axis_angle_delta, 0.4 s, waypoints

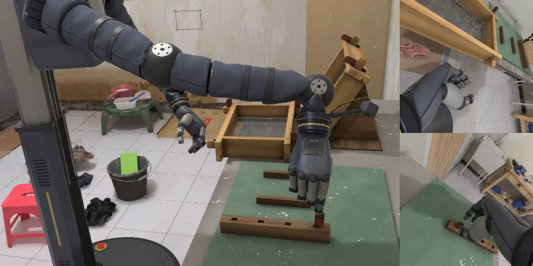R 633 -536 910, 0 -1 -100, -23 -97 1, 9, tips 15 29 124, 16 62 125, 6 44 74, -10 40 66, -21 39 59. L 341 -55 830, -24 -90 -37, -87 3 50, 24, tips 15 -27 124, 21 -67 125, 4 -66 125, -13 -67 122, -28 -69 109. Camera 472 -1287 1413, -7 91 -41, 100 4 -8

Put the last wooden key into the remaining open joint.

right position: 0.0 0.0 -1.8; rotation: -0.41 -0.19 0.89 0.1; gripper: 0.6; thumb: 0.0 0.2 0.1; index: 0.0 0.1 0.1; middle: 0.0 0.0 0.1; ring: 0.0 0.0 0.1; little: -0.1 0.0 -0.1
left position: 0.0 0.1 0.0; rotation: -0.49 0.64 0.59 0.8; gripper: 2.4; thumb: 0.0 0.0 0.0; index: 0.0 0.0 0.0; middle: 0.0 0.0 0.0; ring: 0.0 -0.1 0.0; little: 0.0 0.0 0.0
